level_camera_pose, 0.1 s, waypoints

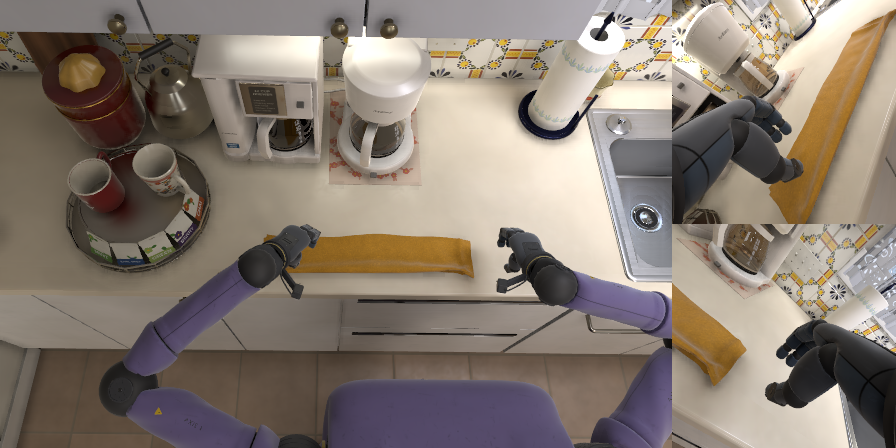R 382 1011 398, 0 99 13, 0 -13 99, 36, tips 16 14 105, 26 66 106, 7 66 106. L -62 1025 409, 4 99 13, -51 13 -85, 37, tips 17 -14 106, 26 -66 106, 7 -66 106. Camera 1114, 1 91 42, 100 -1 0
R596753350500599513500487599036t500500500i500500500m500500500 L485756352504599513449513415037t500500500i500500500m500500500

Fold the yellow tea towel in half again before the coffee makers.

R596753350500599514500486599037 L493758354505599510431510429037i500499500m500499500
